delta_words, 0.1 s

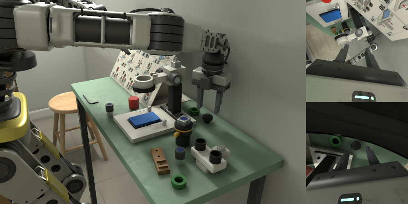R 177 422 812, -1 100 0, 81 1 -59, 50. L -70 253 946, 66 41 -63, 72 -57 39, 50. Base. Camera 484, 0 44 90, 100 1 0

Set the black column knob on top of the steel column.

R right 2 down 5 away 4 ccw 1 tipright 1 B500500500
